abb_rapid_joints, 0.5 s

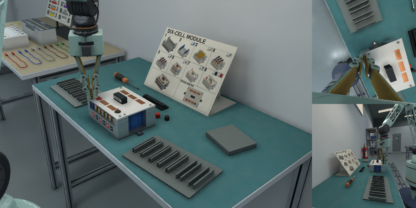R joints 54 20 119 0 41 -25, 390 -489 116, 0 0 -100, -47 -88 0, 8. Torso joints 10. Camera -680 3 668, 71 -53 -46, -60 -80 0
MoveAbsJ [53.7,20.1,119.2,0.0,40.5,-25.5], vmax, fine, tool0;
g_MoveTo 7.5;
Set_torso [9.7];

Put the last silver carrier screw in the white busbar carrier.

MoveAbsJ [53.1,20.1,119.3,0.0,40.6,4.1], vmax, fine, tool0;
g_MoveTo 0.0;
